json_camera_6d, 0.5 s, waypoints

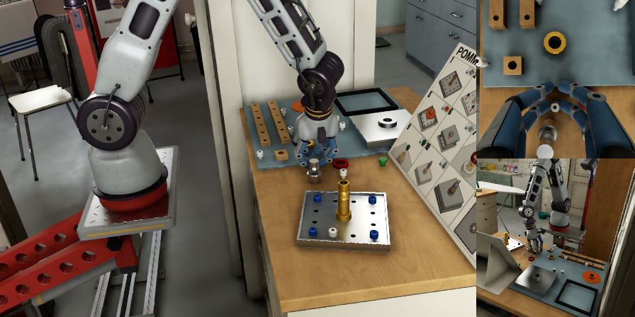R 185 -5 1143, 7 66 75, 99 -14 3, 5, tips 18 -10 147, 18 11 147, -18 14 147, -18 -17 147. Base. Camera 600, -11 -87 -48
{"arm": {"position": [0.185, -0.005, 1.143], "rotation": [-0.119, -0.743, 0.658, 0.990, -0.136, 0.026], "gripper": 0.005, "thumb": [0.018, -0.010, 0.147], "index": [0.018, 0.011, 0.147], "middle": [-0.018, 0.014, 0.147], "ring": [-0.018, -0.017, 0.147]}, "base": [0.000, 0.000, 0.000]}

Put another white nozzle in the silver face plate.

{"arm": {"position": [0.181, -0.045, 1.114], "rotation": [-0.119, -0.743, 0.658, 0.990, -0.135, 0.027], "gripper": 0.000, "thumb": [0.018, -0.002, 0.144], "index": [0.018, 0.001, 0.143], "middle": [-0.018, 0.005, 0.144], "ring": [-0.018, -0.009, 0.144]}, "base": [0.000, 0.000, 0.000]}
